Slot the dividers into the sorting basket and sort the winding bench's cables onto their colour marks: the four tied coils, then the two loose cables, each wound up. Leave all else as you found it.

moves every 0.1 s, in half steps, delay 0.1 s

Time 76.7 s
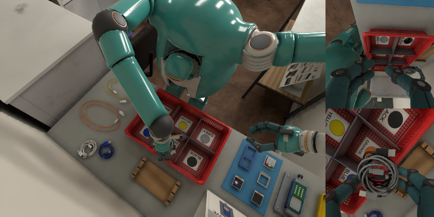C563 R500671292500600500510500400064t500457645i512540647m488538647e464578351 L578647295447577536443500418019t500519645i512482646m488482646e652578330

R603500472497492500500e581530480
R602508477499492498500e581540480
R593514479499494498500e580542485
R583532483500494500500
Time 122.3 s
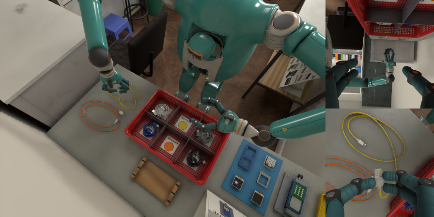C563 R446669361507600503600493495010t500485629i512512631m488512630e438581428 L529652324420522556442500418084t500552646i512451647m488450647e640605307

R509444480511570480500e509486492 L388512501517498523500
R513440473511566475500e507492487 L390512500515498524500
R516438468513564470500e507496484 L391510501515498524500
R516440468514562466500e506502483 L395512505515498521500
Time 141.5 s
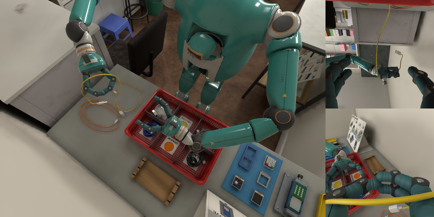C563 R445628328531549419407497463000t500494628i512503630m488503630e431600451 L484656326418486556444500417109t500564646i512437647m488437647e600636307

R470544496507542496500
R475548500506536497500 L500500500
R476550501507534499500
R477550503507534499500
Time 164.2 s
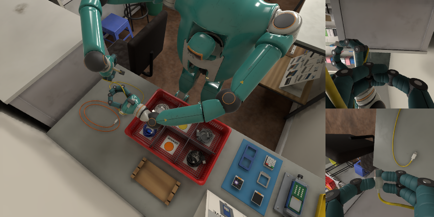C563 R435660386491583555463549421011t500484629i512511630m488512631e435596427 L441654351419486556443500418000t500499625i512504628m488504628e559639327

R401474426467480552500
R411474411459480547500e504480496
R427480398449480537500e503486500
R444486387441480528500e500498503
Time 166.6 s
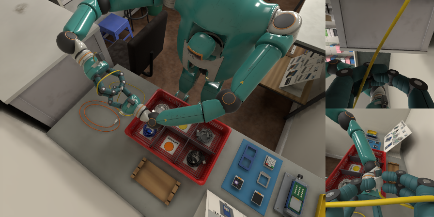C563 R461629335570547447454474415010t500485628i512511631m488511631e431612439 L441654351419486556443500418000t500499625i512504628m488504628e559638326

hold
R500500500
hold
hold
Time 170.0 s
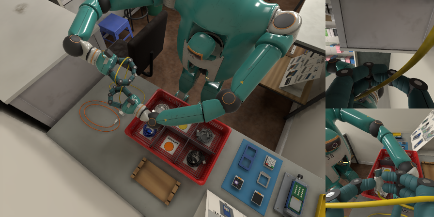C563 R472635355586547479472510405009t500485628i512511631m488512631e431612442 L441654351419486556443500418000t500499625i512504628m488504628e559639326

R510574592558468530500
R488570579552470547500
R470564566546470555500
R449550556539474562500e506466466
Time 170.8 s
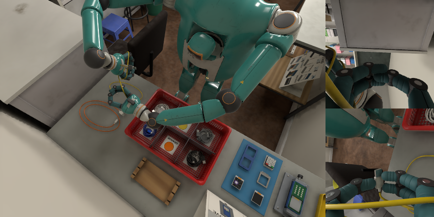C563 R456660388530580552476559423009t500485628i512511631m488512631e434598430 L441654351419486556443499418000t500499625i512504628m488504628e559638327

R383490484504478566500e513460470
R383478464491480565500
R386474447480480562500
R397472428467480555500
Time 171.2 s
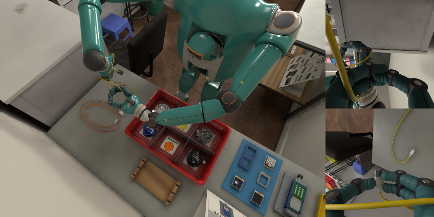C563 R433658385488583555462547420009t500485628i512511631m488512631e436593426 L441654351419486556443500418000t500499625i512504628m488504628e559639326

R411478408459480549500
R427484389448480541500e504490493
R441490378439480529500e503498497
R461496370433478518500e497510503
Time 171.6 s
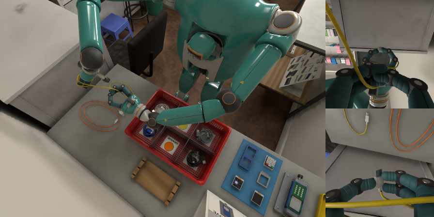C563 R412653366452583527463508407009t500485628i512511631m488511631e437590423 L441654351419486556443500418000t500499625i512504628m488504628e559639326

R481502364431478507500e494522506
R503504367429476494500e491530508
R519494371428476484500e490530516
R536488388431474473500e489532520
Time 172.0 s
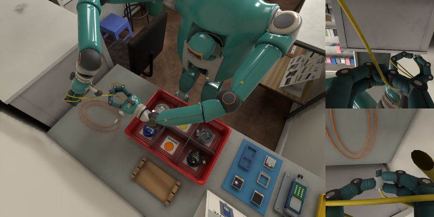C563 R407653337446581478477461411009t500485628i512511631m488511631e436593423 L441654351419486556443500418000t500499625i512504628m488504628e559639326

R548488404436474464500e487536524
R558474422442474456500
R565468444451472447500
R571456469462472442500
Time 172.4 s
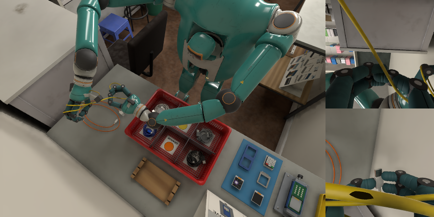C563 R417650315472572436477430432009t500485628i512511631m488511631e434600427 L441654351419486556443500418000t500499625i512504628m488504628e559638326

R575448490471472439500
R578444510482470436500
R581444530492468435500
R585444548502466436500
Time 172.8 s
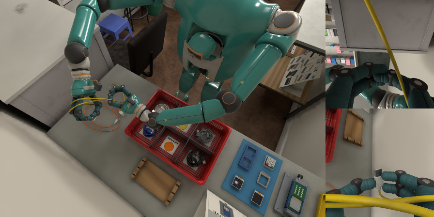C563 R433640312515560421459431440009t500485628i512511631m488511631e433606432 L441654351419486556443499418000t500499625i512504628m488504628e559638326

R583452564512466438500
R578464575520468446500e497510517
R570476577526470455500e497502517
R558484567523476466500e497500514
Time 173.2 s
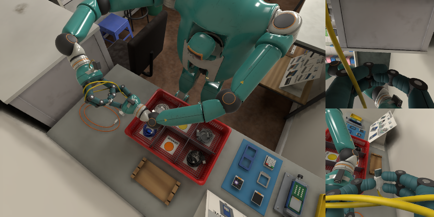C563 R454630327559550437451460423009t500485628i512511631m488511631e432610438 L441654351419486556443499418000t500499625i512504628m488504628e559638326

R542494551518482476500
R524496530511490486500
hold
hold
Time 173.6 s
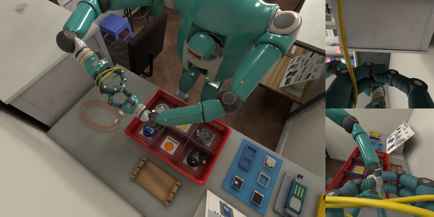C563 R462628336572547449455477414009t500485628i512511631m488512631e431610440 L441654351419486556443500418000t500499625i512504628m488504628e559638326

hold
hold
hold
hold
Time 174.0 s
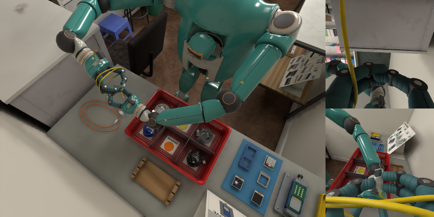C563 R462628336572547449455477414009t500485628i512511631m488512631e431610439 L441654351419486556443500418000t500499625i512504628m488504628e559638326

hold
hold
hold
hold
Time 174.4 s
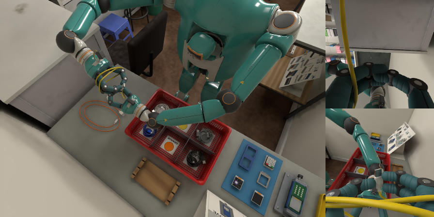C563 R462628336572547449455477414009t500485628i512511631m488512631e431611439 L441654351419486556443500418000t500499625i512504628m488504628e559638326

hold
hold
hold
hold
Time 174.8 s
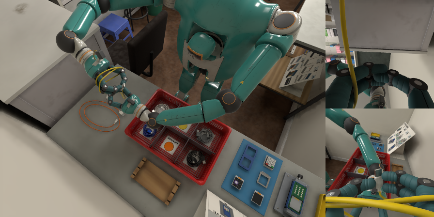C563 R462628336572547449455477414009t500485628i512511631m488512631e431611439 L441654351419486556443500418000t500499625i512504628m488504628e559638326

hold
R513500521509492494500
R528504545518486487500
R541520567530480482500
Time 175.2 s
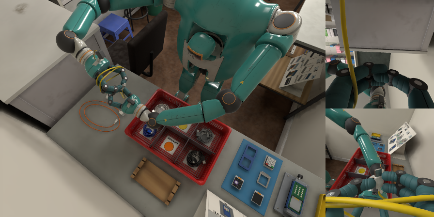C563 R463628338574547452456479412009t500485628i512511631m488512631e431611439 L441654351419486556443500418000t500499625i512504628m488504628e559638326

R546536584540474480500e500504511
R545552594548468486500e500502503
R539558596554466495500
R527570595558468513500
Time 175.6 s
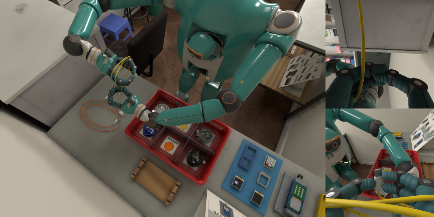C563 R473637358587547484475514404009t500485628i512511631m488512631e431612442 L441654351419486556443499418000t500499625i512504628m488504628e559638326

R511572591558468533500
R490566581552470547500
R470558569546472555500
R446546556539474560500
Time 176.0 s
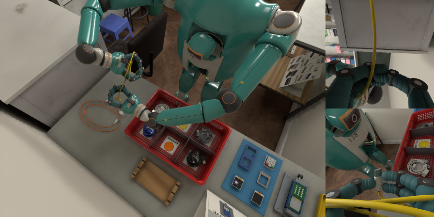C563 R475651376575563520487545412009t500485628i512511631m488512631e431610439 L441654351419486556443499418000t500499625i512504628m488504628e559638326

R429538545532476564500e507464467
R411526532527478564500e510444465
R397516521522478565500e511446463
R384504502514478565500e513462468
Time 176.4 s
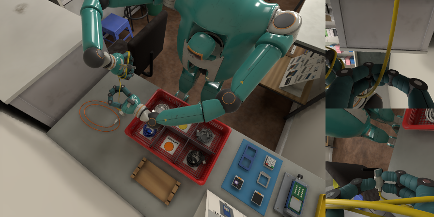C563 R459659387536579549477558422009t500485628i512511631m488512631e433601432 L441654351419486556443499418000t500499625i512504628m488504628e559638326

R380492484504478566500
R380478464490480566500
R386474447480480562500
R396472426467480555500
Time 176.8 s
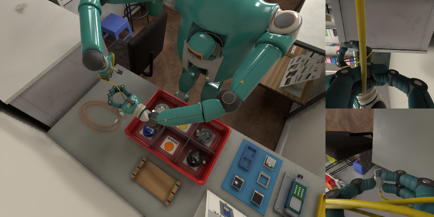C563 R432658385488583554462547420009t500485628i512511631m488511631e435594426 L441654351419486556443499418000t500499625i512504628m488504628e559638327

R411476408457480548500e506480492
R428480391448480541500
R445486380440480531500
R467496370435480517500
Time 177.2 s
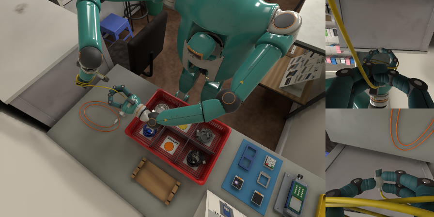C563 R410652362449583521465502406009t500485628i512511631m488511631e437591424 L441654351419486556443500418000t500499625i512504628m488504628e559638326

R486504367429478505500
R506504367426476494500e491524511
R520498373428476484500
R534490387431474473500
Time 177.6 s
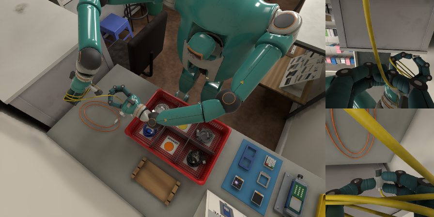C563 R408652334447580472479456413009t500485628i512511631m488511631e436596424 L441654351419486556443500418000t500499625i512504628m488504628e559638326

R546484404436472464500
R555474422444472455500
R565468441451472447500
R571460463461474443500
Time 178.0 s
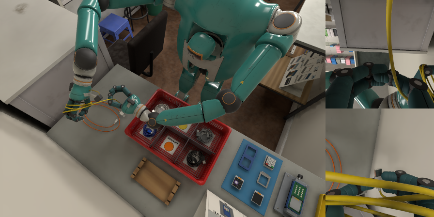C563 R419648314478570432476429434009t500485628i512511630m488511631e434604428 L441654351419486556443500418000t500499625i512504628m488504628e559638326

R574454486472472441500
R578448510482470436500
R582448531492468435500
R585446551503468435500e496522524
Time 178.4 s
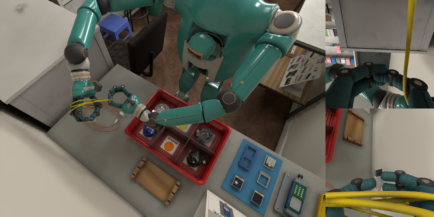C563 R436639312520558421457433439007t500486628i512509629m488512631e432610433 L441654351419486556443499418000t500499625i512504628m488504628e559638326

R586448567512466438500e496512521
R579458577519468445500t500503499i500499500m500496498
R568472579524470453500
R553484568523476466500
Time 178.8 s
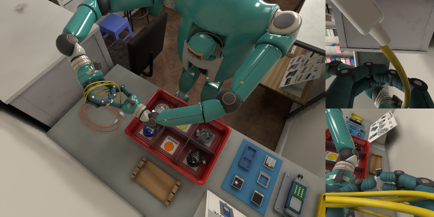C563 R454630327559550436450460423007t500486628i512508629m488512631e432612438 L441654351419486556443500418000t500499625i512504628m488504628e559638326

R542490554518482476500
R524494530511488486500
hold
R501498501
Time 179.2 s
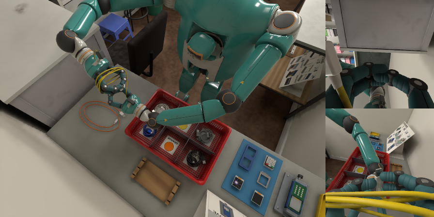C563 R462628337572547449455477414007t500486628i512508629m488512631e431612439 L441654351419486556443499418000t500499625i512504628m488504628e559638326

hold
hold
hold
hold
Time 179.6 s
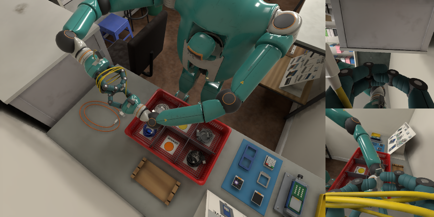C563 R462628337573547450455477414007t500486629i512508629m488512631e431612439 L441654351419486556443500418000t500499625i512504628m488504628e559638326

hold
hold
hold
hold
